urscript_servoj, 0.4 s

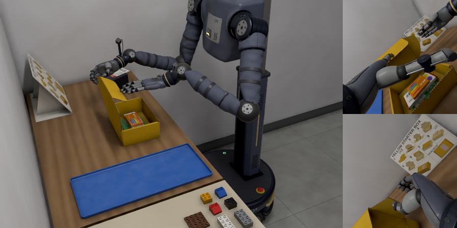R joints 12 8 2 101 41 -40 64, 644 -172 992, 54 84 -11, 82 -55 -18, 40, tips 15 19 124, 21 74 126, 4 74 126, -12 75 121, -27 77 109. L joints 21 33 -42 126 5 -61 39, 514 75 952, 42 -16 -89, -83 32 -45, 96, tips 122 -1 32, 26 -142 97, 1 -149 107, -17 -140 103, -38 -124 84. Torso joints 728. Base. Camera 941 1440 1733, -32 -79 -52, -91 41 -5
servoj([0.2119, 0.1434, 0.0336, 1.7627, 0.7090, -0.6965, 1.1221]) # right
rq_move(148) # right
set_thumb([0.015, 0.019, 0.124]) # right
set_index([0.021, 0.074, 0.126]) # right
set_middle([0.004, 0.074, 0.126]) # right
set_ring([-0.012, 0.075, 0.121]) # right
set_little([-0.027, 0.077, 0.109]) # right
servoj([0.3667, 0.5739, -0.7342, 2.2018, 0.0861, -1.0717, 0.6728]) # left
rq_move(0) # left
set_thumb([0.122, -0.001, 0.032]) # left
set_index([0.026, -0.142, 0.097]) # left
set_middle([0.001, -0.149, 0.107]) # left
set_ring([-0.017, -0.140, 0.103]) # left
set_little([-0.038, -0.124, 0.084]) # left
set_torso([0.728])
set_base([0.000, 0.000, 0.0000])

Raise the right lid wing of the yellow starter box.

servoj([0.2110, 0.1429, 0.0336, 1.7638, 0.7084, -0.6953, 1.1218]) # right
rq_move(147) # right
set_middle([0.005, 0.075, 0.126]) # right
servoj([0.3244, 0.6005, -0.7488, 2.2730, 0.0519, -1.1052, 0.7041]) # left
set_thumb([0.122, 0.000, 0.032]) # left
set_index([0.026, -0.144, 0.098]) # left
set_middle([0.002, -0.152, 0.103]) # left
set_ring([-0.018, -0.144, 0.098]) # left
set_little([-0.039, -0.124, 0.084]) # left
set_base([0.000, 0.000, 0.0005])
